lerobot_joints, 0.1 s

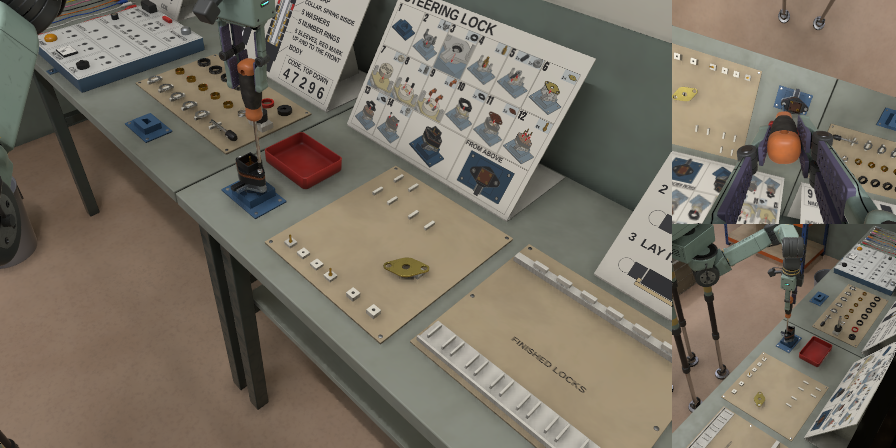R joints -49 113 65 98 62 109 110, 662 -49 256, 0 0 -100, -17 98 0, 31. Torso joints 600. Base. Camera 154 -678 682, 55 49 -68, 66 -75 0
{"j1.pos": -48.6, "j2.pos": 112.7, "j3.pos": 64.8, "j4.pos": 98.2, "j5.pos": 62.3, "j6.pos": 109.4, "j7.pos": 110.4, "grip.pos": 26, "t1.pos": 600.0, "forward.pos": 0.0, "left.pos": 0.0, "turn_left.pos": 0.0}

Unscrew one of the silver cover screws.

{"j1.pos": -48.6, "j2.pos": 112.7, "j3.pos": 64.7, "j4.pos": 98.3, "j5.pos": 62.3, "j6.pos": 109.5, "j7.pos": 110.6, "grip.pos": 18, "t1.pos": 600.0, "forward.pos": -0.1, "left.pos": 0.0, "turn_left.pos": 0.0}
